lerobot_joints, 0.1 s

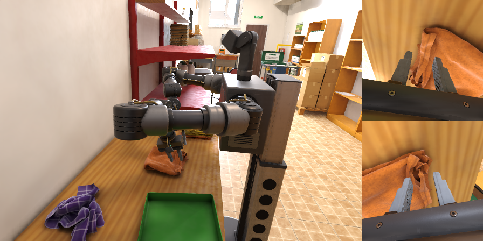R joints 95 18 -100 129 -62 8 112, 319 -52 885, -27 24 -93, -96 -3 27, 36. L joints 93 28 -99 134 -63 8 106, 320 102 883, -27 -27 -93, 96 -4 -27, 36. Torso joints 681. Base. Camera 209 978 1414, 10 -93 -36, -99 -13 4
{"right_j1.pos": 94.6, "right_j2.pos": 18.2, "right_j3.pos": -99.6, "right_j4.pos": 129.3, "right_j5.pos": -62.2, "right_j6.pos": 8.1, "right_j7.pos": 111.7, "right_grip.pos": 33, "left_j1.pos": 93.3, "left_j2.pos": 28.3, "left_j3.pos": -99.1, "left_j4.pos": 133.8, "left_j5.pos": -63.0, "left_j6.pos": 7.7, "left_j7.pos": 106.0, "left_grip.pos": 33, "t1.pos": 680.6, "forward.pos": 0.0, "left.pos": 0.0, "turn_left.pos": 0.0}

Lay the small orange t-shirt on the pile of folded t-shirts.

{"right_j1.pos": 97.4, "right_j2.pos": 19.6, "right_j3.pos": -99.7, "right_j4.pos": 123.0, "right_j5.pos": -63.6, "right_j6.pos": 12.5, "right_j7.pos": 104.9, "right_grip.pos": 33, "left_j1.pos": 95.7, "left_j2.pos": 29.3, "left_j3.pos": -98.8, "left_j4.pos": 127.3, "left_j5.pos": -64.3, "left_j6.pos": 11.8, "left_j7.pos": 99.7, "left_grip.pos": 33, "t1.pos": 682.7, "forward.pos": 0.0, "left.pos": 0.0, "turn_left.pos": 0.0}
